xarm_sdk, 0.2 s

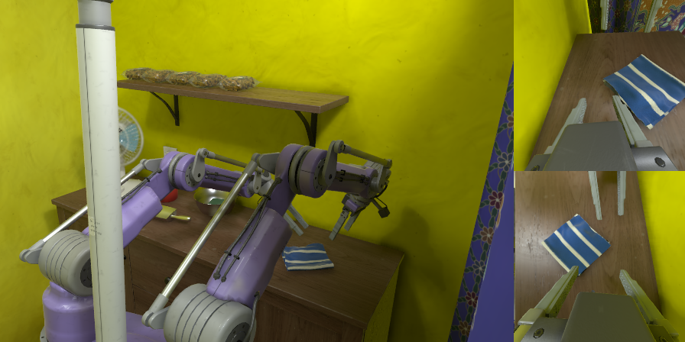R 665 -154 906, 7 37 -92, 98 -19 0, 79. L 713 2 848, 10 -73 -68, -99 -13 0, 50. Camera -427 -512 1508, 80 50 -34, 53 -85 2
right.set_servo_cartesian([664.6, -154.2, 905.9, -180.0, -22.5, 78.8])
right.set_gripper_position(838)
left.set_servo_cartesian([712.6, 1.5, 848.2, -180.0, -47.0, -82.4])
left.set_gripper_position(527)

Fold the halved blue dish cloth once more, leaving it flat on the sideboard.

right.set_servo_cartesian([680.7, -198.2, 919.1, -179.8, -20.0, 84.3])
right.set_gripper_position(847)
left.set_servo_cartesian([712.5, 1.5, 847.9, -180.0, -47.0, -82.4])
